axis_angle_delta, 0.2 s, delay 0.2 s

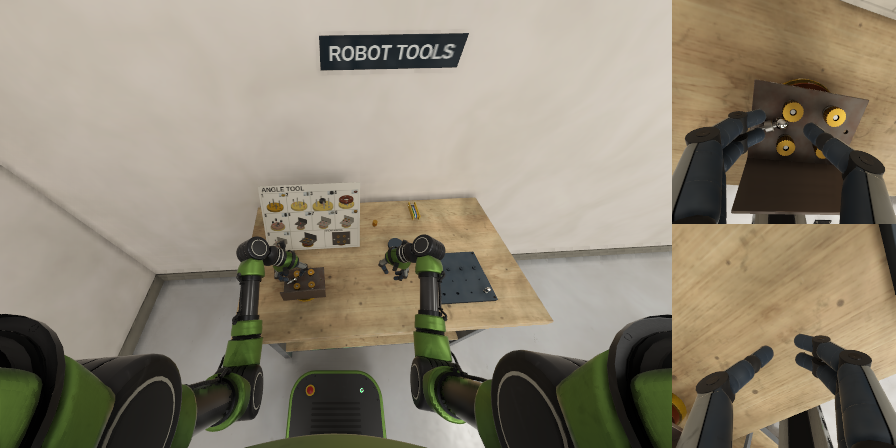R 502 -218 77, 0 0 -100, -40 -92 0, 23, tips 0 -20 146, 12 20 147, -12 20 147. L 488 165 92, 6 -7 -100, 18 -98 8, 41, tips 0 30 145, 12 -28 146, -12 -28 146. Base. Head 0 52. Camera 109 0 887, 62 0 -79, 0 -100 0

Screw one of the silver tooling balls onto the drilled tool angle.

right position: 0.0 0.0 0.0; gripper: 2.3; thumb: 0.0 0.0 0.0; index: 0.0 0.0 0.0; middle: 0.0 0.0 0.0
left position: -0.5 0.4 -0.2; rotation: 0.21 0.11 -0.97 19.3; gripper: 4.0; thumb: 0.0 -0.1 0.1; index: 0.0 0.0 0.1; middle: 0.0 0.0 0.1
base: 0.0 0.0 0.0
head: -0.1 0.0
